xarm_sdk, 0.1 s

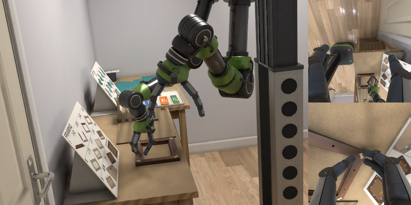R 476 54 857, 18 10 -98, 84 50 21, 16, tips 0 -17 145, 12 16 147, -12 15 147. L 359 497 1157, 2 2 -100, 99 -14 2, 126, tips 0 75 145, 12 -74 147, -12 -74 147. Base. Camera 446 1558 1502, -3 -96 -28, -99 6 -11
right.set_servo_cartesian([475.9, 54.4, 856.9, 168.1, 0.4, 120.3])
right.set_gripper_position(107)
right.move_thumb(0.0, -17.3, 145.3)
right.move_index(11.5, 16.0, 146.6)
right.move_middle(-11.5, 15.4, 146.6)
left.set_servo_cartesian([358.5, 496.6, 1157.1, 179.0, -1.2, 82.0])
left.set_gripper_position(850)
left.move_thumb(0.0, 75.2, 145.4)
left.move_index(11.5, -74.1, 146.5)
left.move_middle(-11.5, -74.1, 146.5)
base.move(0.0, 0.0, 0.0)

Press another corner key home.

right.set_servo_cartesian([493.5, 56.2, 853.1, 168.3, 0.9, 130.3])
right.set_gripper_position(110)
right.move_thumb(0.0, -17.0, 145.2)
right.move_index(11.5, 16.3, 146.9)
right.move_middle(-11.5, 15.7, 146.7)
left.set_servo_cartesian([358.6, 496.4, 1157.1, 179.0, -1.3, 82.0])
